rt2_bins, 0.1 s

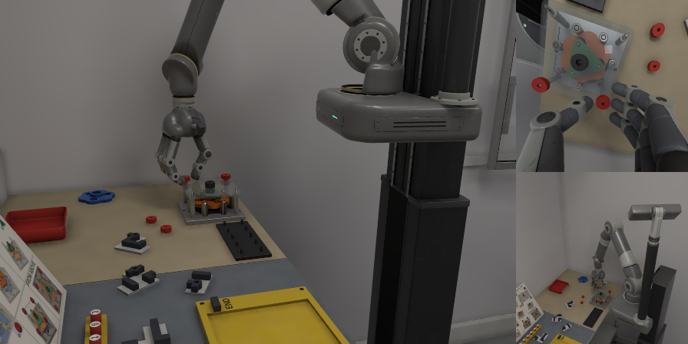R 477 -196 97, 0 0 -100, 93 37 0, 31, tips 0 -28 176, 30 26 178, 0 26 178, -30 26 178. Base. Camera 500 1081 467, -16 -95 -28, -99 16 2

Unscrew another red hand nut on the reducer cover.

0 128 128 128 128 128 85 204 128 128 128 128 128 128 128 128 128 128 128 128 128 128 128
